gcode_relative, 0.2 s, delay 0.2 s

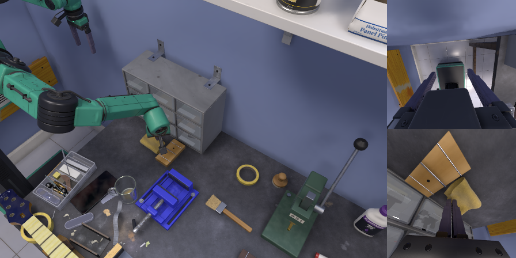R 335 -504 771, 28 29 -91, -71 70 0, 2. L 435 -44 934, 0 0 -100, 0 -100 0, 80. Camera -156 -1008 1704, 51 35 -79, 58 -81 1

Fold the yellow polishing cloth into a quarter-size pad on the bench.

T1 G91 G1 X-1.5 Y-1.0 Z3.3 A-0.4 B-0.2 C-0.5 S0.0
